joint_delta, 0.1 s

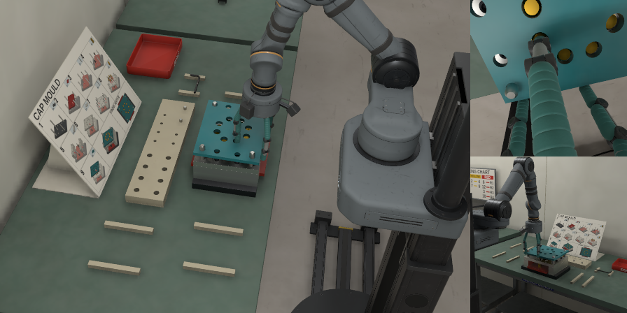R joints 90 -93 38 126 -12 17 -24, 371 -153 123, 3 -3 -100, 50 -87 4, 88. Torso joints 869. Base. Camera 275 1118 1304, 9 -71 -70, -99 -16 4

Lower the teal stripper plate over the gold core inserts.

R510486493505475491533491 B500500500
